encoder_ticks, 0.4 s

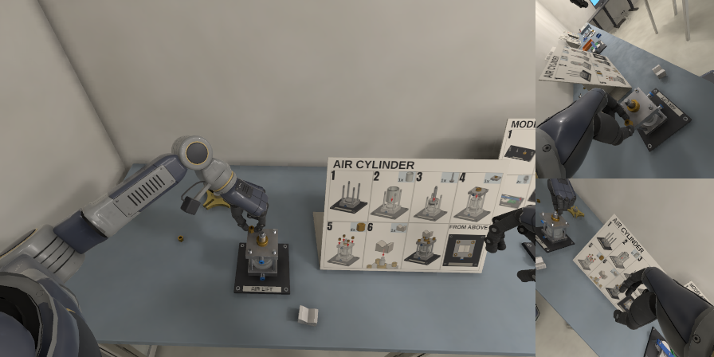R joints 80 69 -55 116 85 -93 -2, 402 -292 290, 0 0 -100, 87 50 0, 34, tips 15 22 125, 23 71 125, 6 71 125, -10 41 66, -21 39 60. L joints 55 60 -78 91 89 -79 -54, 455 154 131, 0 0 -100, -9 100 0, 4, tips 16 -34 125, 16 -59 126, 6 -45 62, -10 -43 56, -22 -42 51. Torso joints 654. Base. Head 15 45. Camera 112 20 667, 68 18 -71, 26 -97 0
2953,2832,1420,3366,3014,993,2024,34,15,22,125,23,71,125,6,71,125,-10,41,66,-21,39,60,2669,2731,1165,3088,3064,1148,1431,4,16,-34,125,16,-59,126,6,-45,62,-10,-43,56,-22,-42,51,654,0,0,2048,2219,2561

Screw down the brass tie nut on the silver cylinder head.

2953,2831,1419,3365,3013,994,2023,34,15,22,125,23,71,125,6,71,125,-10,41,65,-21,39,60,2769,2663,1098,3281,2745,1261,1955,11,16,-29,124,15,-64,125,6,-45,63,-10,-42,56,-22,-42,51,654,0,0,2048,2219,2559
